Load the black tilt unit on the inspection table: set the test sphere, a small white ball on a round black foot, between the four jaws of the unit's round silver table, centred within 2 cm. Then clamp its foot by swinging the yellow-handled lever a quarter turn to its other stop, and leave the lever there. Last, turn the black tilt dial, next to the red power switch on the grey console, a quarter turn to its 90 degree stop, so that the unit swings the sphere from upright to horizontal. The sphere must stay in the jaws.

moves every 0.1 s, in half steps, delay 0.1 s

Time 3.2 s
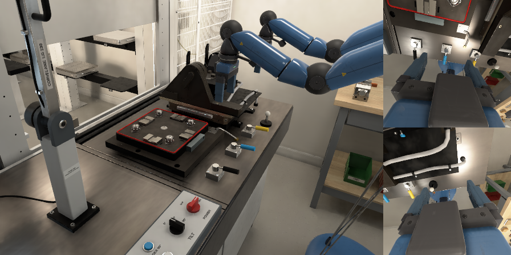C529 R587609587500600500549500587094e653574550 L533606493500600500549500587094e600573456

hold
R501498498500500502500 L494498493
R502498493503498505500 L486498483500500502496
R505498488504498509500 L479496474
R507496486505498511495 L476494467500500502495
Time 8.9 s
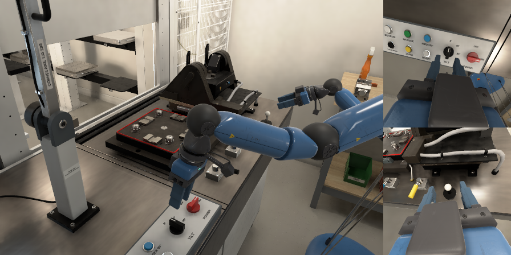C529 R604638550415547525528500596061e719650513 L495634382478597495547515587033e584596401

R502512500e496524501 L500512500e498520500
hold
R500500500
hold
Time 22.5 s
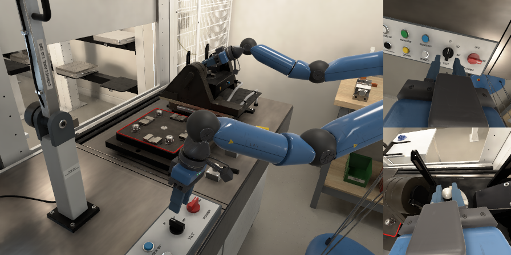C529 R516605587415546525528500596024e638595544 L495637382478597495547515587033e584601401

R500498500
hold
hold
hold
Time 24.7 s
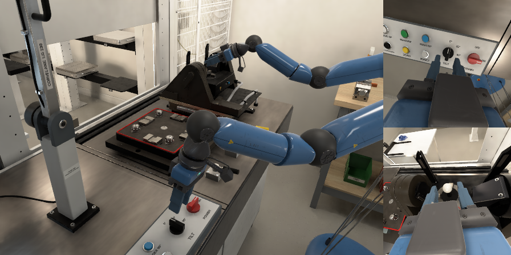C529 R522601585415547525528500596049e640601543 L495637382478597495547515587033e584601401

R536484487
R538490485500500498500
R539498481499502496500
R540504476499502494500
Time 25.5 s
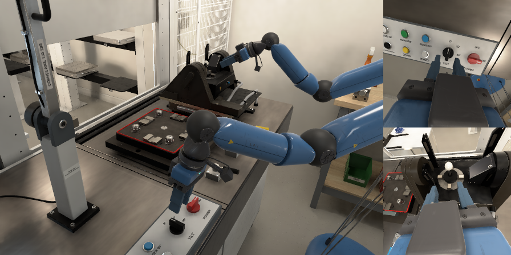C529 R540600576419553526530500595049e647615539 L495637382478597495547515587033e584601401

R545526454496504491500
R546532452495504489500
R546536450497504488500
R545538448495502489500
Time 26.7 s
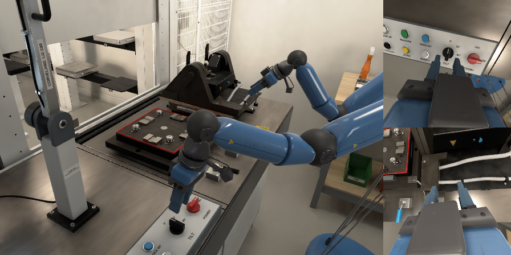C529 R570621542437572529540497592049e662635520 L495637382478597495547515587033e584601401

R542524434499506488500
R541526439499506488500
R534530445501506487500
R529532448501506487500
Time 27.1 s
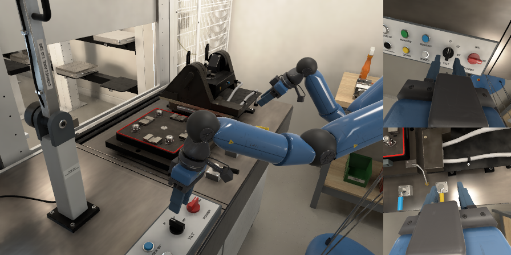C529 R579627528445577532544493590049e666639512 L495637381478597495547515587033e584601401

R524532455499506488500
R522532462500504490500
R519532469500504490500
R515530476500504490500
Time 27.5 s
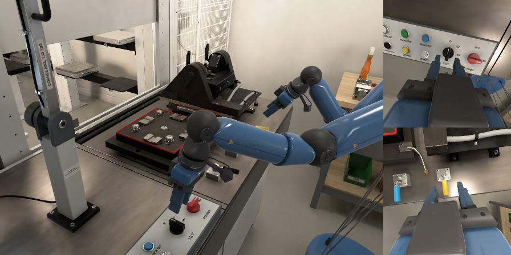C529 R585634519454581535547489588049e670641507 L495637382478597495547515587033e584601401

R510528483500504492500
R506530492501504494500
R503530495499502496500
R501532496
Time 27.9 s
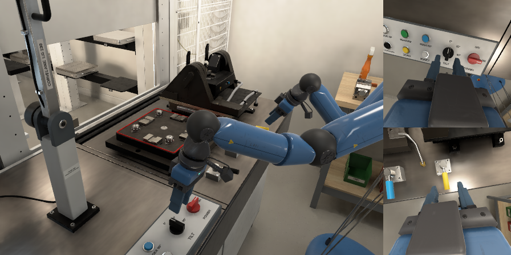C529 R587641516459584536549486586049e672642505 L495637382478597495547515587033e584601401

R500530498
R500524500500500500500
R500514500
R500504500
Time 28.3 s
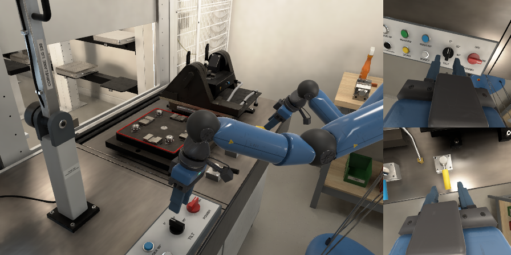C529 R587647516460584536549486586049e674643505 L495637382478597495547515587033e584601401

hold
hold
R497504503
R493508506500500500497
R492514508
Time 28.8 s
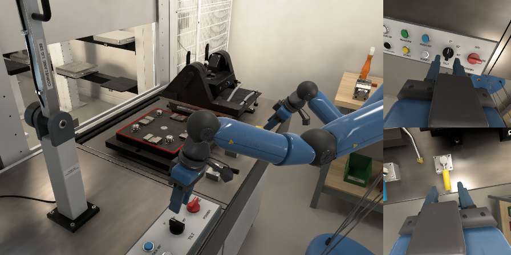C529 R586648516460584536549486586049e675644506 L495637382478597495547515587033e584601401

R492518508
R490522511
R490522511500500500495
R490522509
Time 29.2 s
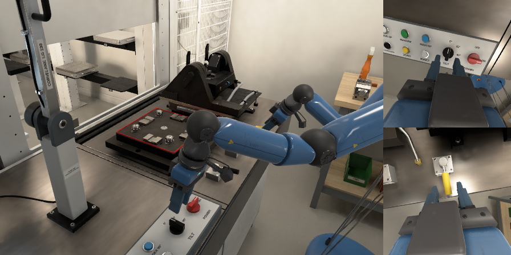C529 R584652518460584536549486586041e675644506 L495637382478597495547515587033e584601401

R490520509500500502496
R492518508
R495512505
R499506502
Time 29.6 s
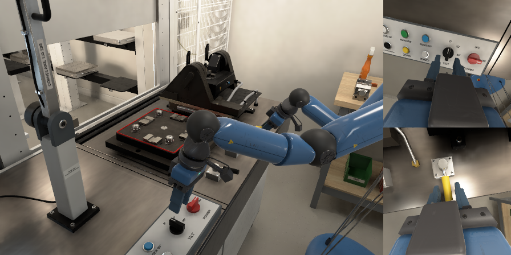C529 R582657520460584536549486586037e676644507 L495637382478597495547515587033e584601401

hold
hold
R500498500500500500495
hold
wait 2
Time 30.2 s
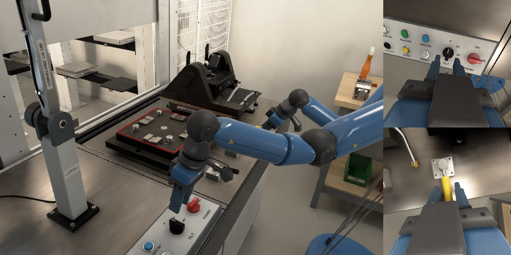C529 R581657520460584536549486586037e676644508 L495637382478597495547515587033e584601401

hold
R502500501500500500495
hold
R500500500500500500495
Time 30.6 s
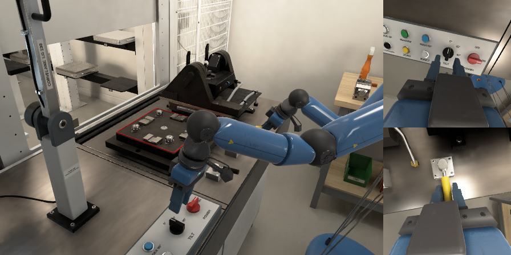C529 R582657520460584536549486586027e676644508 L495637382478597495547515587033e584601401

hold
R500500498500498500495
hold
R500500500500500500500
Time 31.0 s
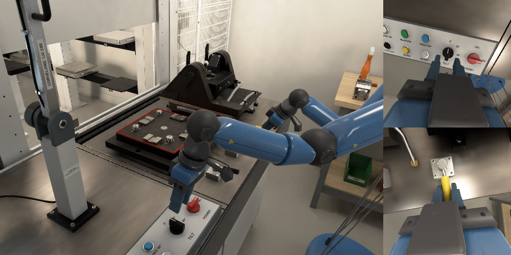C529 R582657520459584536548486586022e676644508 L495636382478597495547515587033e584601401

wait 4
R500500500500498500500
R502500500500494500500
R502498501500492500500
R503498505500490500500
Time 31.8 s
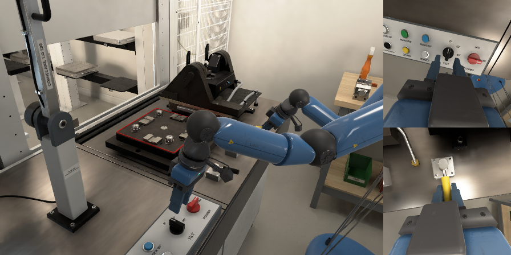C529 R582657520458584535546486588022e676645508 L495637381478597495547515587033e584601401

R504500507500490500500
R504500507500488500500
R504500509500486500500
R505500511500484500500
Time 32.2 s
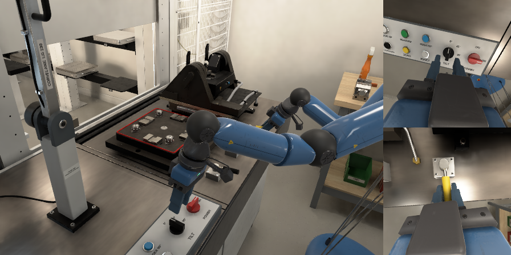C529 R582657521456584531538486591022e678645509 L495637381478597495547515587033e584601401

R503498514500484500500
R503498514500484500500
R503498514500482500500
R503498514500482500500
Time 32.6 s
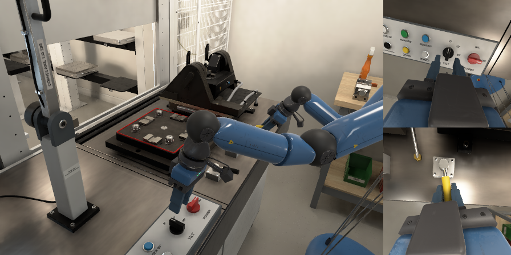C529 R583657523452584525526486596022e680647511 L495637381478597495547515587033e584601401

R501498514500482500500
R501498514500482502500
R501498512502482501500
R501498512502482500500
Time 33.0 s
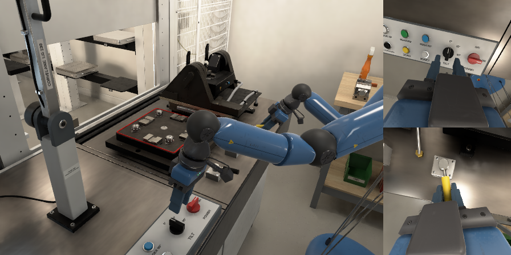C529 R583657525449584518512487598022e682648513 L495637381478597495547515587033e584601401

R499498513500482500500
R499498513500484500500
R499498513500484500500
R497498513500482500500
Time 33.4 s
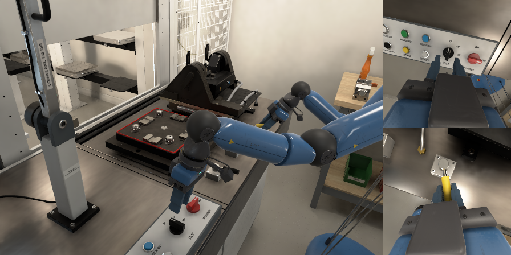C529 R583657527447584511498486599022e683648515 L495636381478597495547515587033e584601401

R497498513500482502500
R499498513500482502500
R499498513500482500500
R498498511502482500500
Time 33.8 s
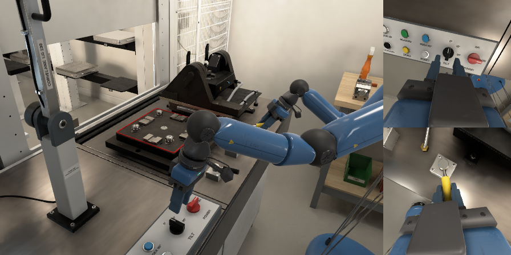C529 R583657529446584503484487598022e683648517 L495637381478597495547515587033e584601401

R498498511502482500500
R498498511500482500500
R498496511500482502500
R498496511500482502500
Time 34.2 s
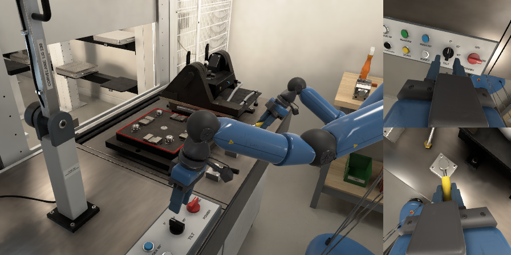C529 R583657531446584495470486595022e682647520 L495637381478597495547515587033e584601401

R497498513500482500500
R497498513500482500500
R496498511500482500500
R496498511500482500500
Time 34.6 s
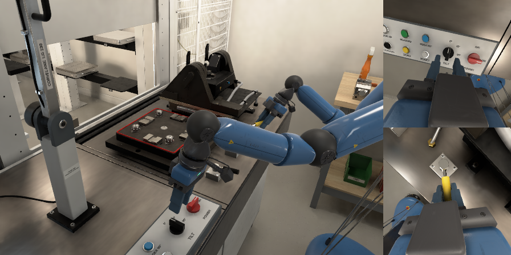C529 R582657533447584487457486589022e681646522 L495637381478597495547515587033e584601401

R496498511500482500500
R496498511502482500500
R494500510502482500500
R494500510500482500500
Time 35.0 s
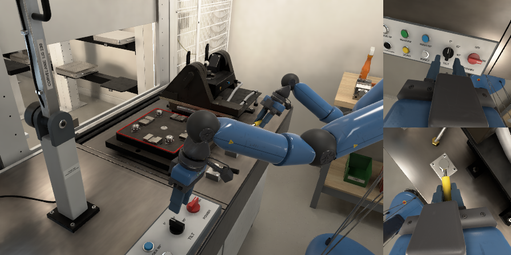C529 R581657534450584480445486582022e679645525 L495637381478597495547515587033e584601401

R494500510500482500500
R492500510500482500500
R492498510500482500500
R494498508500482500500
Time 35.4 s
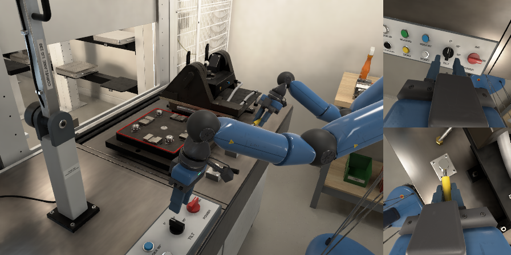C529 R580657536453584473434486574022e675643528 L496636381478597495547515587033e584601401

R494498508500482500500
R494498508500482500500
R493498506500482500500
R493498506500484500500
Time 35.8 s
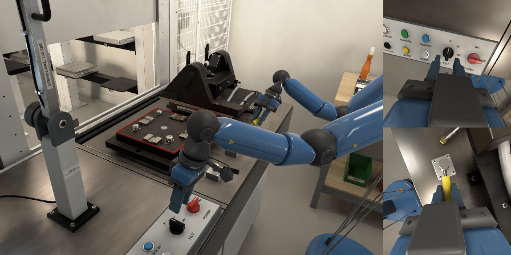C529 R578657537457584467424487563022e672641530 L495637381478597495547515587033e584601401

R493498506500486502500
R493498506500488502500
R493500506500490500500
R495500505500492500500
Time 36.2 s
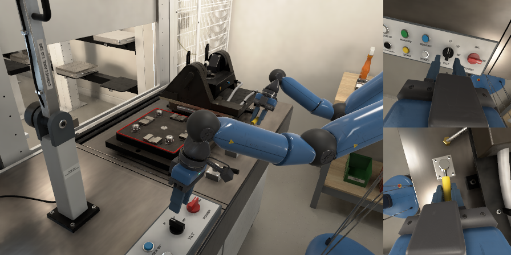C529 R577657538461584462418486555022e669638532 L495636382478597495547515587033e584601401

R497500503500494500500
R497500503500496500500
hold
hold
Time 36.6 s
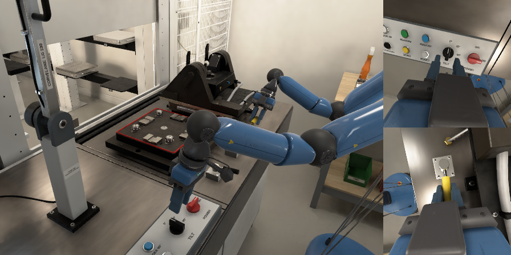C529 R576657538463584460415486551022e668637533 L495637382478597495547515587033e584601401

hold
R500500502502500500500
R499500502502498500500
R499500504500496500500
R499500504500494500500
